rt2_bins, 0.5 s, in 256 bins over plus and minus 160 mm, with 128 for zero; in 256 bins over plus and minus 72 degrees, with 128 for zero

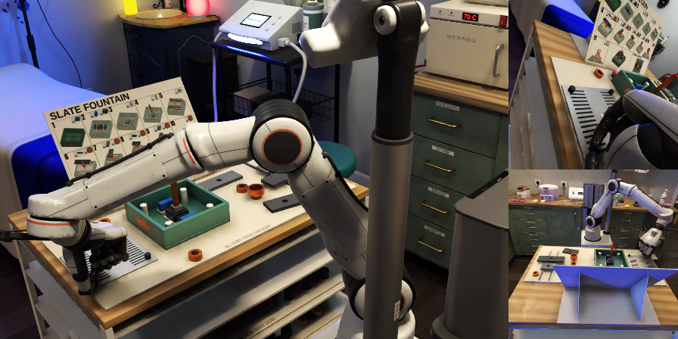R 536 347 9, 2 -2 -100, 68 -74 3, 0, tips 25 51 154, 27 80 155, 9 62 98, -14 57 87, -30 57 79. Base. Camera -447 727 740, 68 -59 -43, -67 -74 -5

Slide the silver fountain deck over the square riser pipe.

0 127 127 137 124 125 128 255 127 125 130 127 131 130 128 129 123 129 129 123 127 129 124 128 128 128
